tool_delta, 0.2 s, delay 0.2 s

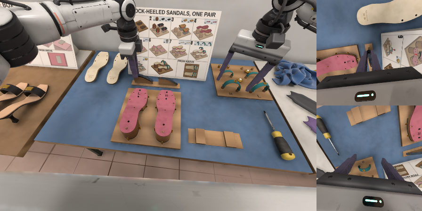R 290 332 345, 0 100 0, -84 0 54, 98. L -109 395 466, 0 100 0, 12 0 99, 14. Head 3 55. Camera 460, 0 82 57, 100 0 0

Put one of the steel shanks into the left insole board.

R500500500 L497481459500500486496
